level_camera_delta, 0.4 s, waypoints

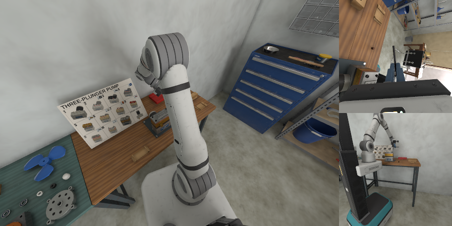R 26 456 524, 78 57 -26, 54 -82 -19, 4. Base. Head -20 49. Camera 1484, 0 75 66, 100 0 0

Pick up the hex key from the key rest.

R479515491495497487496 B500500500
